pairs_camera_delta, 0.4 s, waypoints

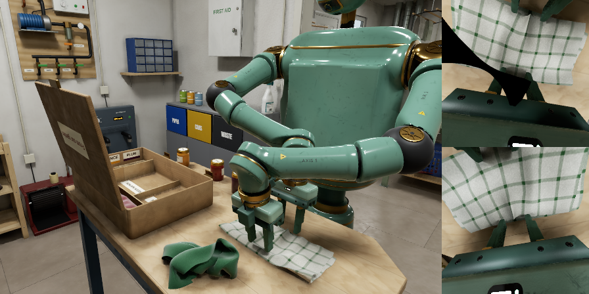R 178 202 739, -5 96 26, -68 -22 70, 41. L 92 219 661, 14 89 42, 68 22 -70, 40. Base. Camera 438, 1 -95 -30

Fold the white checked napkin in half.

R: position x=+1 y=+11 z=+5 rotation rx=+0.7 ry=+0.1 rz=-0.4 | L: position x=-1 y=+14 z=+4 rotation rx=+0.0 ry=+0.5 rz=+0.1 | base forward=+0 left=+0 turn_left=+0.0
